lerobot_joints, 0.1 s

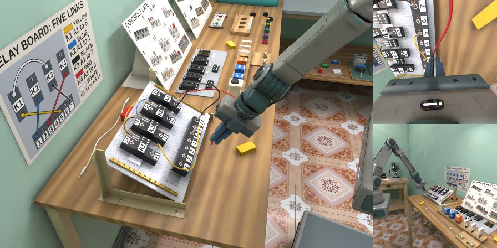R joints -57 33 -37 125 110 14 -2, 535 218 116, 50 17 -85, -82 -23 -53, 5. Torso joints 529. Base. Camera 298 831 708, 36 -68 -64, -88 -47 -1
{"j1.pos": -57.3, "j2.pos": 33.1, "j3.pos": -37.1, "j4.pos": 124.7, "j5.pos": 109.9, "j6.pos": 14.0, "j7.pos": -2.5, "grip.pos": 4, "t1.pos": 528.7, "forward.pos": 0.0, "left.pos": 0.0, "turn_left.pos": 0.0}

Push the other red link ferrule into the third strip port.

{"j1.pos": -68.1, "j2.pos": 36.3, "j3.pos": -41.7, "j4.pos": 120.9, "j5.pos": 118.5, "j6.pos": -2.0, "j7.pos": -11.2, "grip.pos": 0, "t1.pos": 528.0, "forward.pos": 0.0, "left.pos": 0.0, "turn_left.pos": 0.0}
